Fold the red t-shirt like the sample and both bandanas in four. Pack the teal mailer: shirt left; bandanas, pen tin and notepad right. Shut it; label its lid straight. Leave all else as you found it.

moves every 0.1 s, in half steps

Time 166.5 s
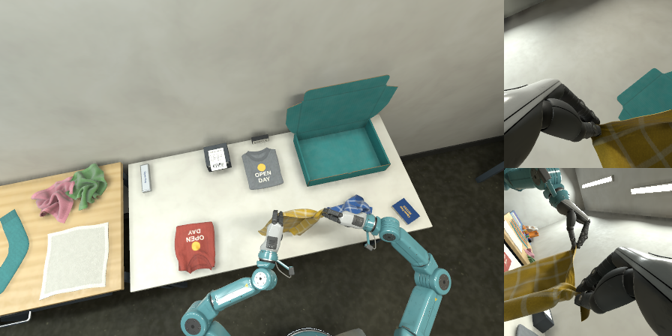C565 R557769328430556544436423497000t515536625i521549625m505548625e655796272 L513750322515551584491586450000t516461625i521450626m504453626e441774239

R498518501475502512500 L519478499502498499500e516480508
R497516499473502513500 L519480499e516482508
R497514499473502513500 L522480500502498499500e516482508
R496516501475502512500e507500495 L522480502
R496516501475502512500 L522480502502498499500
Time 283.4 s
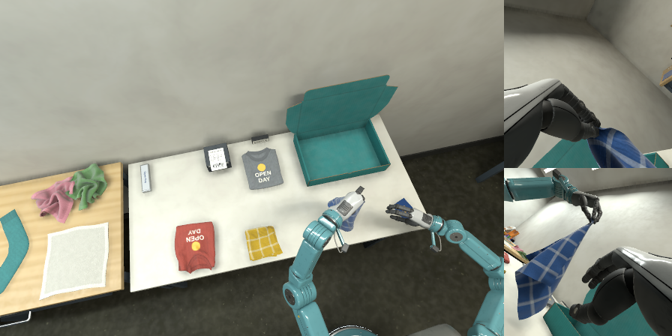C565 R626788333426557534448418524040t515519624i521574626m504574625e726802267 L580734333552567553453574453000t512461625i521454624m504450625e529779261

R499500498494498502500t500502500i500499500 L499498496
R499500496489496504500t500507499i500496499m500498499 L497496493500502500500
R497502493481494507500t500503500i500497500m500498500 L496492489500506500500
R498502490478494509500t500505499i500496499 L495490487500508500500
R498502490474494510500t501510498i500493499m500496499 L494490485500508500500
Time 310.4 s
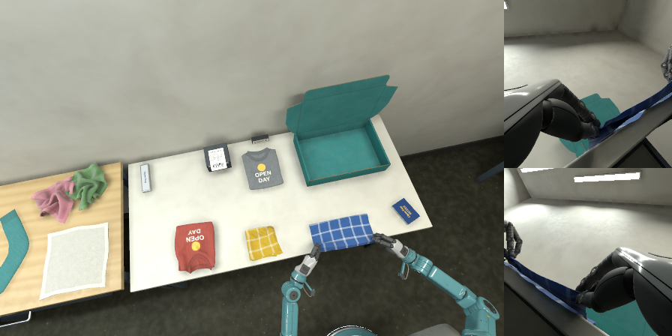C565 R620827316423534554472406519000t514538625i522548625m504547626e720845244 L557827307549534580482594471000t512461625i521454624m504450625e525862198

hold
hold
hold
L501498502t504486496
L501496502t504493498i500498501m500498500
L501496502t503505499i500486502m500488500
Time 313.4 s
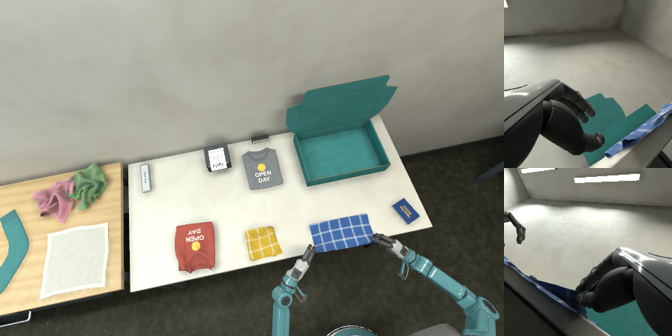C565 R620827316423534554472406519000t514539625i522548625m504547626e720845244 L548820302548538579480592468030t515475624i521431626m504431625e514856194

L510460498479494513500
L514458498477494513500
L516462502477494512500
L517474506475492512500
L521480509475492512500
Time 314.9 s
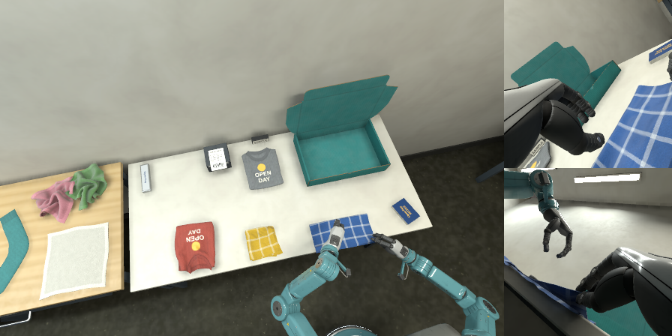C565 R620827316423534554472406519000t514539625i522548625m504547626e720845244 L576808321515591538467541415030t515475624i521431626m504431625e520825250

L574508550477492507500
L579512552478492509500e566438551
L579516552478490509500e568434546
L577518551479490506500
L576522549478492505500
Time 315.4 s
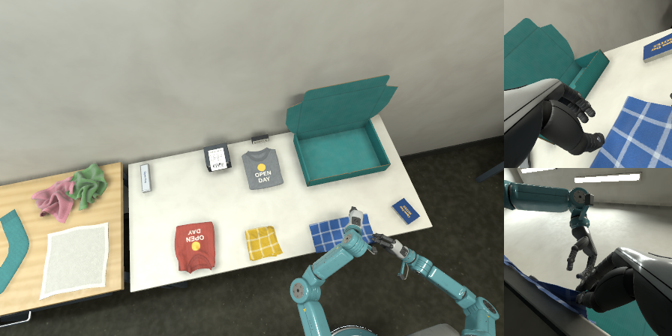C565 R620828316423534554472406519000t514539625i522548625m504547626e720845244 L595812334505598517473518406030t515475624i521431626m504431625e541810263

L573526546481494506500e585446519
L566536540483496505500e572444512
L557544535486498503500e563450507
L544542528490498502500e552464501
L532532520494498500500e540476499
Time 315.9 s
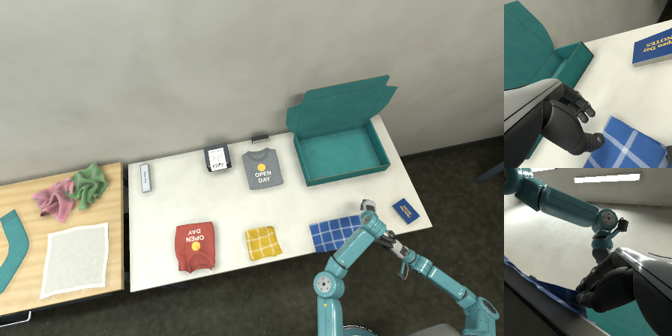C565 R620827316423534554472406519000t514539625i522548625m504547626e720845244 L611821343499600501476501403030t515475624i521431626m504431625e560796267

L517518510e521490498
L506508504
hold
hold
L501512504
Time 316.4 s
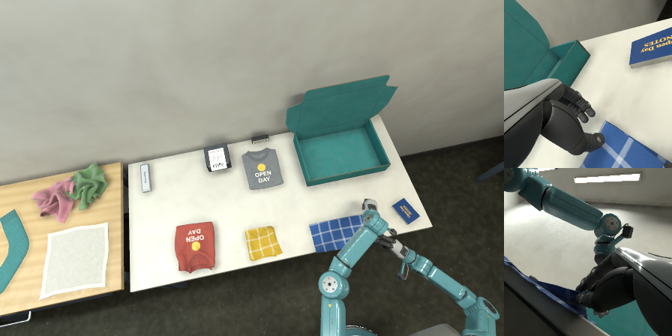C565 R620827316423534554472406519000t514539625i522548625m504547626e720845244 L614823344500600500476500403030t515475624i521431626m504431625e563795266

L501524504e496500501
L502530506e494496500
L500526506e494496500
L501518502
hold
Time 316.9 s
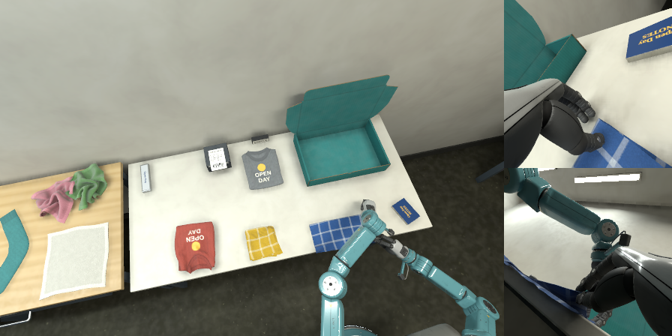C565 R620828316423534554472406519000t514539625i522548625m504547626e720845244 L614830345500600500477500403030t515475624i521431626m504431625e562795266

hold
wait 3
L500502500
L500504500
L500504500
L500504500
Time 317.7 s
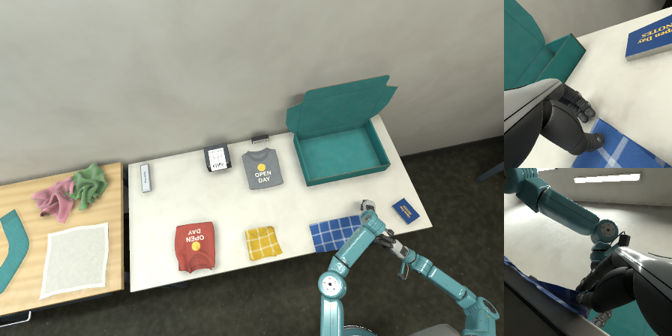C565 R620827316423534554472406519000t514539625i522548625m504547626e720845244 L614830345500600500476500403030t515475624i521431626m504431625e562795266

hold
hold
L500502500
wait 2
Lt500498501i500504500m500503500
Lt500496500i500506500m500505500
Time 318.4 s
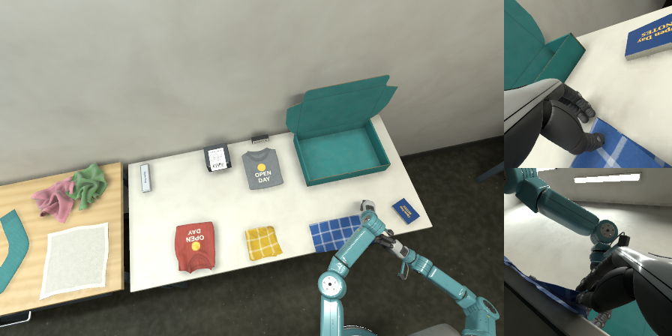C565 R620827316423534554472406519000t514539625i522548625m504547626e720845244 L614831345500600500476500403028t515475624i521432626m504432625e562796266

L499500498t500496500m500505500
L499500496t500495500i500506500m500505500
L499500496t500496500i500506500m500505500
L499502496t500496500i500506500m500505500
L499502496t500496500i500506500m500505500
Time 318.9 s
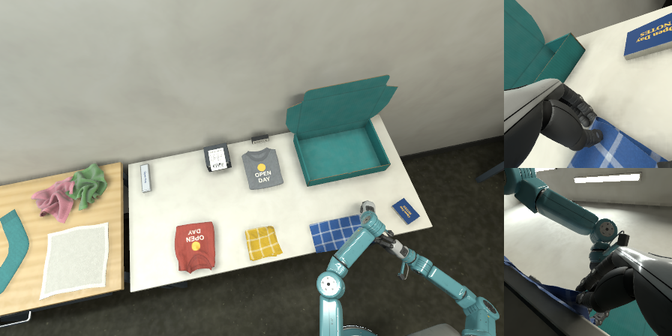C565 R620827316423534554472406519000t514539625i522548625m504547626e720845244 L614831344500600501476500403014t515469624i521441626m504440625e561796267

L499502496t500495500i500506500m500505500
L499502496t500495500i500506500m500505500
L499504496t500495500i500507499m500505500
Lt499494500i500507499m500506500
L499504498t499494499i500506498m500507499
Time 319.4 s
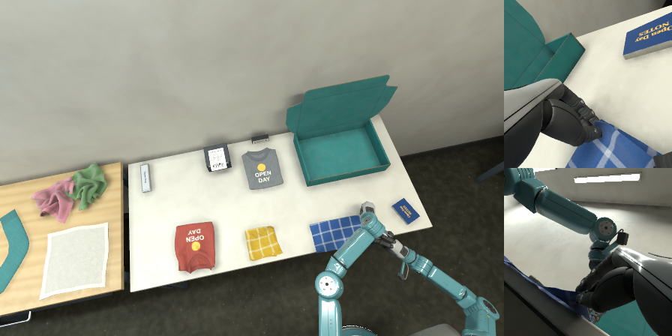C565 R620827316423534554472406519000t514539625i522548625m504547626e720845244 L613831343500600501476501403004t516465625i522449626m504444627e559797267

L499504496t499498499m500508499
L498504494t500493498i499503499m500504498
Lt500489497i499504499m500504497
L500504496t500485496i499506498m500504497
L500502496
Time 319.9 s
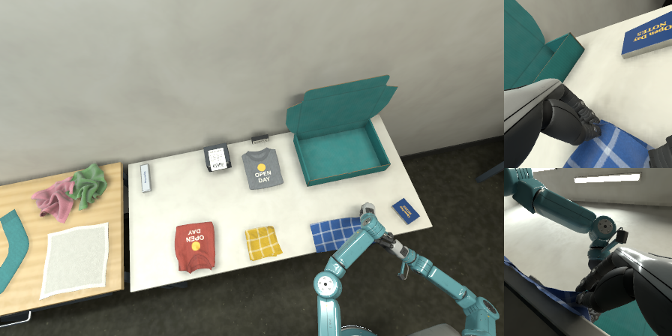C565 R620827316423534554472406519000t514539625i522548625m504547626e720845244 L613831342500600501476501403000t515462625i521449626m504449625e558797267

L499502496
L499502496i499508497
hold
hold
L500504500
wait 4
R502500499 L501500497
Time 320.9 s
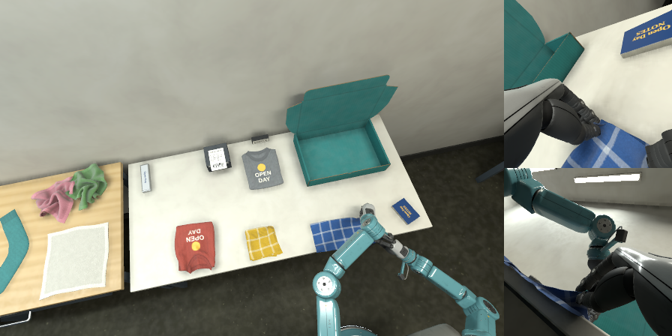C565 R620827316423534554472406519000t514539625i522548625m504547626e720845244 L613831342500600500476500403000t515462625i522449626m504450625e557797267

R501500497 L500498496e494492500
R500500494 L501498493e489490500
R501500491 L501500491e489492500
R501500493 L501500491e489492500
R502500495 L501500493e494490500
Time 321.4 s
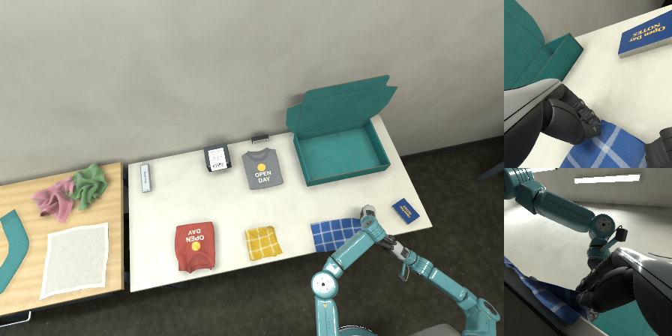C565 R620827315423534554472406519000t514539625i522548625m504547626e720845243 L613830339500600501476500403000t515462625i522449626m504450624e555795267

L501496497e496488501
L502490499e498486501
L500492500
hold
hold
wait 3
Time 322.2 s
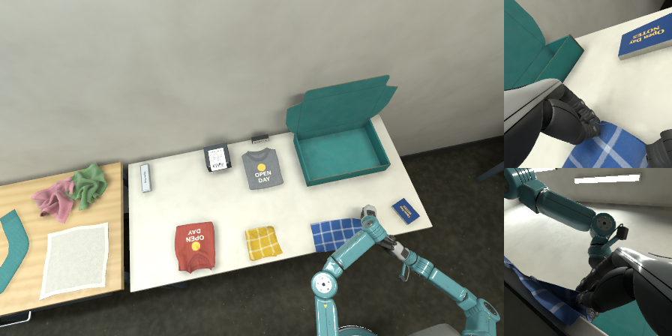C565 R620827315423534554472406519000t514539625i522548625m504547626e720845242 L613829339500600500476500403000t515462625i522449626m504450624e554793267

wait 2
R498498501t502508498i499496499m501500499
R499496503t501496500i499509502m500512501
R499494503t501482500i501524502m500523502
Rt501476500i500526501m500531502
R498496501i499520500m500521500
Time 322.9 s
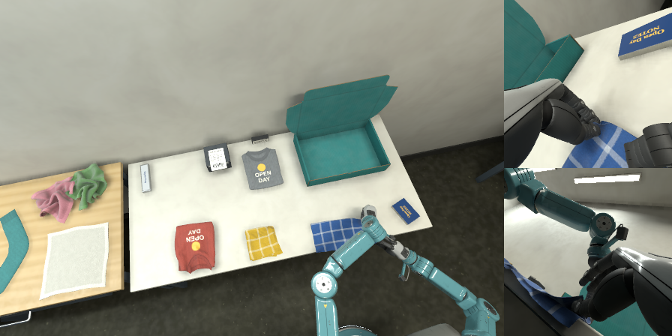C565 R620826315423534554472406519035t515522625i522571627m504572628e720845243 L613829339500600500476500403000t515462625i522449626m504450624e554793267

R498496501i499512498m500511497
R501494497t500496500m500503498
R505494491t500499500i500503499
R509496485
R513496484500504500500
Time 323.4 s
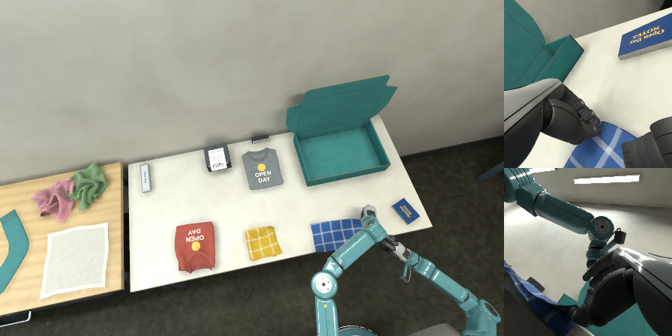C565 R621825313423534554472406519048t515515625i521579625m504578625e721845241 L613829339500600500476500403000t515462625i522449626m504450624e554793267

R515500479
R514504477501504502500
R509510479501504502500
R502516484500504500500
R496520491500504500500
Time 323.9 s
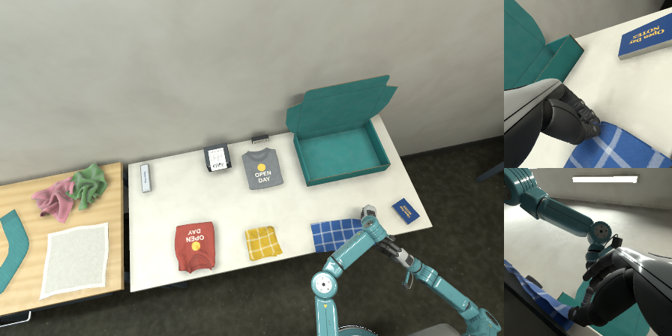C565 R623827308425534557473406520048t515515625i521579625m504578626e721849233 L613829339500600500476500403000t515462625i522449626m504450624e554793267

R490522496501504502500
R486522502501504502500
R484520509500504500500
R484516513500504500500
R485514517
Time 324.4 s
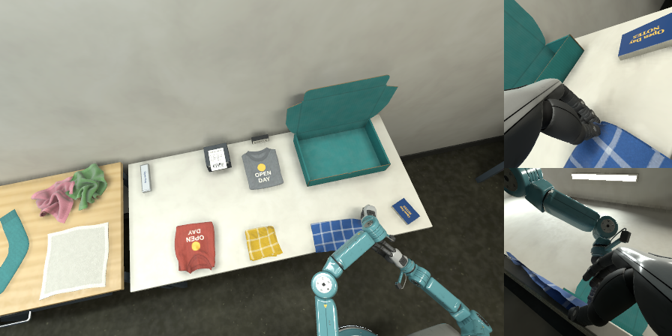C565 R620832310427533560475406521048t515515625i521579625m504578626e715854231 L613829339500600500476500403000t515462625i522449626m504450624e554793267

R486508519500502500500
R487500520
R491492515
R496486510
R498484505
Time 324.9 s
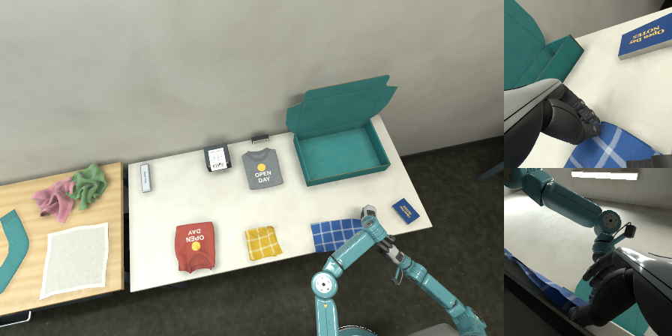C565 R617831314427533560475406521048t515515625i521579625m504578626e711855235 L613829339500600500476500403000t515462625i522449626m504450624e554793267

R500482500
R501482497
R500484500
R500490500
hold
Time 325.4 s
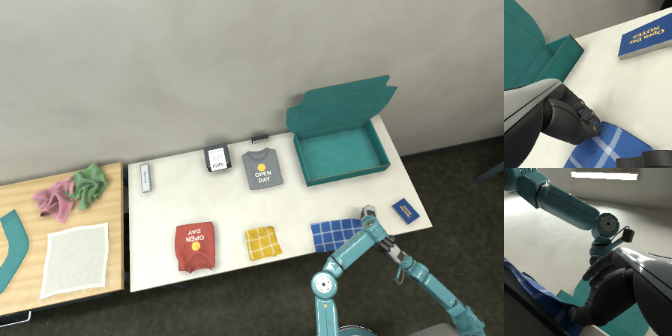C565 R617827314427533560475406521048t515515625i521579625m504578626e711856236 L613829339500600500476500403000t515462625i522449626m504450624e554793267

hold
hold
R501502491
R503506481
R505510481
R503516486
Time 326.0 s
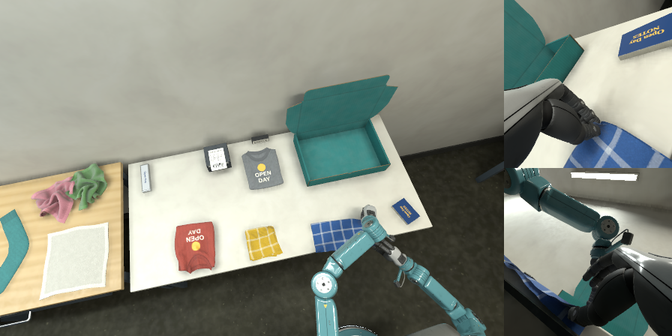C565 R618829311427533560475406521048t515515625i521579625m504578626e711856233 L613829339500600500476500403000t515462625i522449626m504450624e554793267

R501520491
R500524496
R500524500
R500524506
R498518512
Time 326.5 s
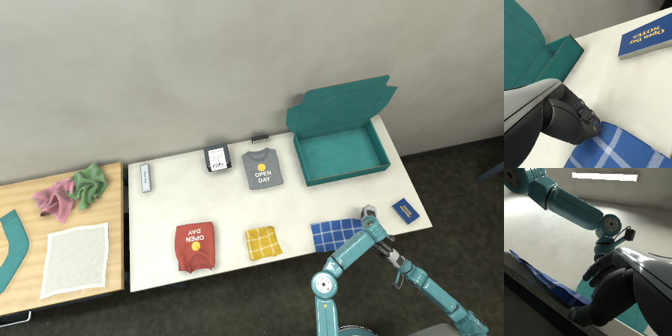C565 R618835310427533560475406521048t515515625i521579625m504578626e713856231 L613829339500600500476500403000t515462625i522449626m504450624e554793267

R497512514
R495508519
R496506523
R497502525
R497498520
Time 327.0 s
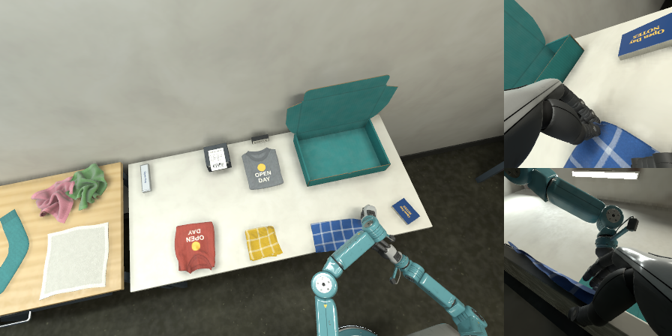C565 R617837315427533560475406521048t515515625i521579625m504578626e712855236 L613829339500600500476500403000t515462625i522449626m504450624e554793267

R498490505
R501486493
R503482486
R501482487
R500480489
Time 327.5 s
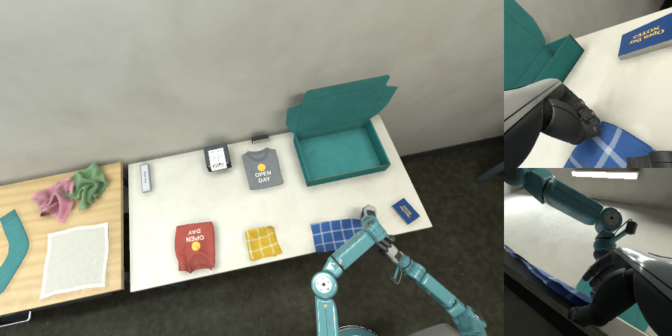C565 R617833314427533560475406521048t515515625i521579625m504578626e712855235 L613829339500600500476500403000t515462625i522449626m504450624e554793267

R501478493
R501476497
R500478500
hold
hold
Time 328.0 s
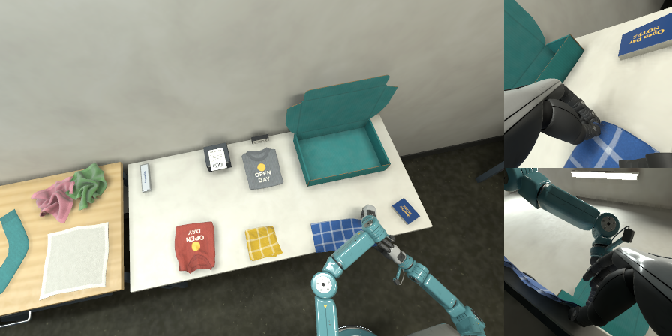C565 R617828313427533560475406521048t515515625i521579625m504578626e711856235 L613829339500600500476500403000t515462625i522449626m504450624e554793267

R501500502
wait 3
R502502499t500507500i500494500m500494500
R501504497t500512500i500489500m500488500
R501504497t500513500i500488500m500488500
R502504499t500512500i500488500m500488500
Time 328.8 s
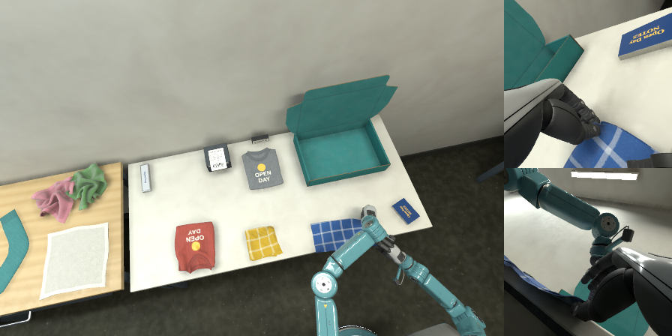C565 R618828313427533560475406521029t515525625i521569626m504569626e711855235 L613829339500600500476500403000t515462625i522449626m504450624e554793267

R502506499t500504499i500497499m500498499
R502506499t501513496i499491497m500495498
R502506499t500502500i500497500m500498500
R502506499t500507498i500495499m500496499
R502506499t501513495i500491497m501494498
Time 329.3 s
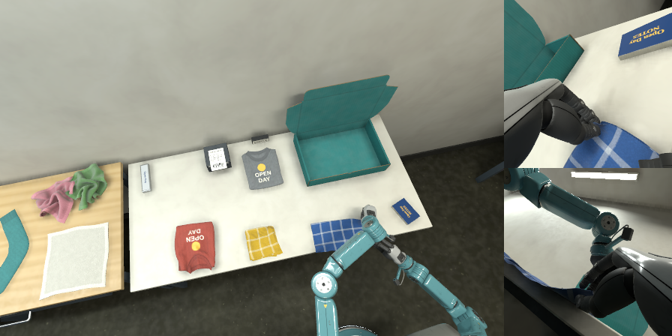C565 R618830313427533560475406521011t516535623i521560625m504562625e712855234 L613829339500600500476500403000t515462625i522449626m504450624e554793267

R501506497t500498500i500501500m501500500
R501506497t500504499i500498500m500498500
Rt499491504i500506503m500503502
R500502500t500497502i500502501m500501501
R500502500t499494502i500503501m500502501
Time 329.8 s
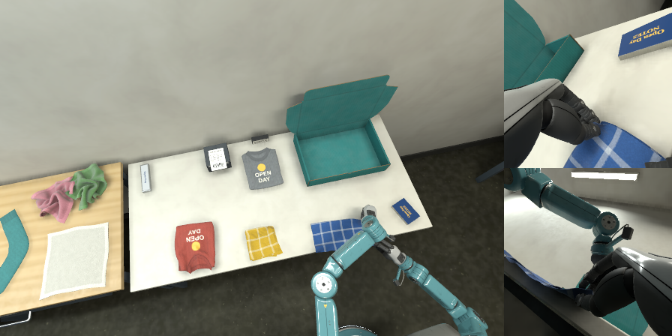C565 R618831313427533560475406521010t515535624i521560625m504561625e712855234 L613829339500600500476500403000t515462625i522449626m504450624e554793267

hold
hold
Rt500499500
Rt500501500m500499500
Rt500505500i500496500m500495500
R500502500
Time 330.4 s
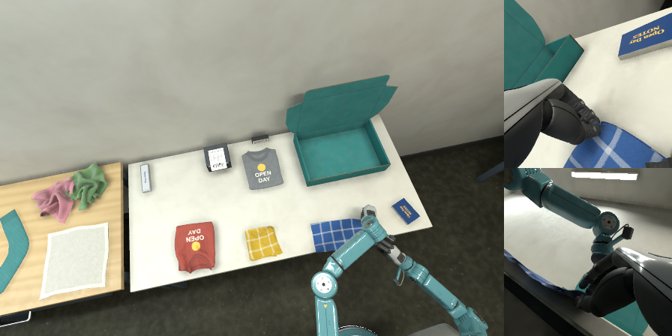C565 R618831313427533560475406521009t515535624i521560625m504559625e713855234 L613829339500600500476500403000t515462625i522449626m504450624e554793267

R500504500i500496500m500495500
R502504499t500504500i500496500m500495500
R502504499t500504500i500496500m500495500
R502504499t500504500i500495500m500495500
Rt500504500i500495500m500494500
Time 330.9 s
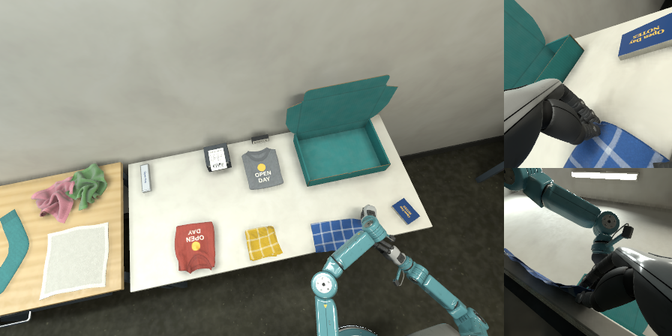C565 R619832313427533560475406521000t515539625i521555626m504553626e713855234 L613829339500600500476500403000t515462625i522449626m504450624e554793267

R502504499t500506500i500494500m500494500
Ri500493499m500494499
R500502500t500506498i500496499m500496498
Rt501511497i499493498m500494497
Rt501516495i499491497m501492496
hold
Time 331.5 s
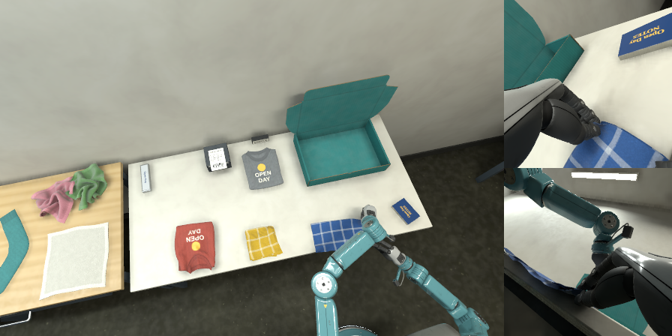C565 R619833312427533560475406521000t515537626i521551626m504551627e713855233 L613829339500600500476500403000t515462625i522449626m504450624e554793267

hold
hold
hold
hold
hold
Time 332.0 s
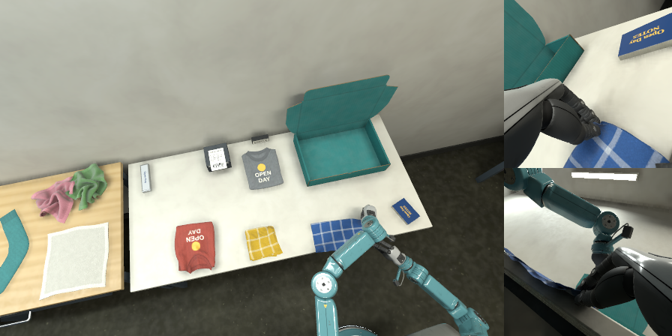C565 R619833312427533560475406521000t515536626i522550626m504551627e713855233 L613829339500600500476500403000t515462625i522449626m504450624e554793267

hold
hold
hold
hold
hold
